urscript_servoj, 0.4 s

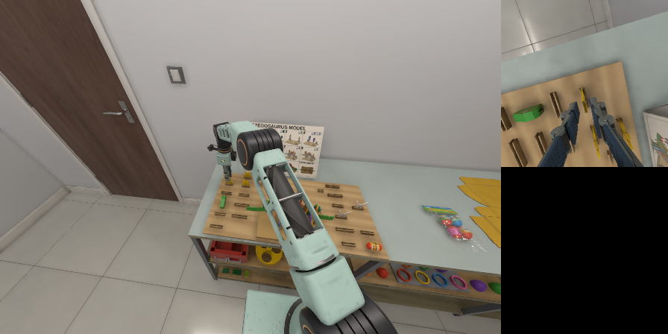R joints -29 65 4 52 -5 63 -56, 609 339 85, 1 0 -100, 100 -2 1, 22. Torso joints 354. Base. Camera 2 145 736, 73 9 -68, 12 -99 0
servoj([-0.4980, 1.1274, 0.0757, 0.9124, -0.0796, 1.0916, -0.9830])
rq_move(214)
set_torso([0.354])
set_base([0.000, 0.000, 0.0000])

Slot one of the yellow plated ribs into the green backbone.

servoj([-0.4979, 1.1266, 0.0758, 0.9113, -0.0795, 1.0936, -0.9831])
rq_move(255)
